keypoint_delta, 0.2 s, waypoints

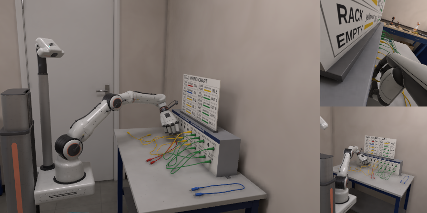R 141 526 1563, 34 94 4, 18 -2 -98, 2, tips 19 50 154, 27 82 157, 9 64 89, -14 61 79, -31 59 72. Base. Camera 573, 1 20 98, 100 -4 0

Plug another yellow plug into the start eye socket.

R488499495496500512502500497t505495501i498506499m500499509r500497507l501497506
